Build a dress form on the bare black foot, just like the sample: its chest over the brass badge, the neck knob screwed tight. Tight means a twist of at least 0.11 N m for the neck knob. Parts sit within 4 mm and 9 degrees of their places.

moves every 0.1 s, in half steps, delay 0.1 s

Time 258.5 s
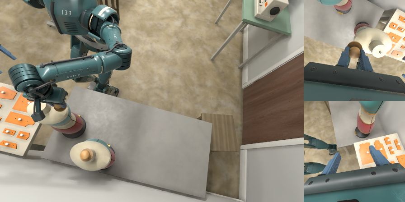C568 R367681347560573467468484407080e302640433 L432655299501600500401501510028e487627342

R576470416486506469500 L428436503499504501500e414460512
R578468417489506467500 L442462501
R580468418491508465500 L456492499500502500500
R578468419491510465500 L473528500
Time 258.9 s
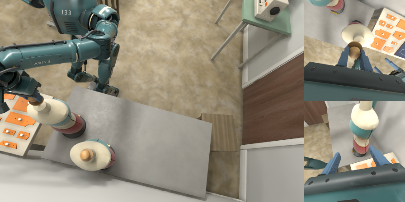C568 R382676332572557460462485409080e307644422 L419646300500600500401500512028e474622343

R577468421492512464500 L484550501
R577470421494514463500 L494548500
R575476422495514464500 L499532499
R575484425496512469500 L500514500
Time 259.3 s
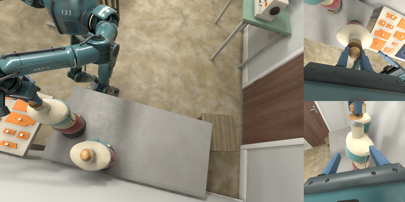C568 R401669312581532450450494414080e318654404 L417655299501600500401501512028e474626341

R579494427499510474500
R573502438499508484500 L500500500
R561506454499504493500
R541508471
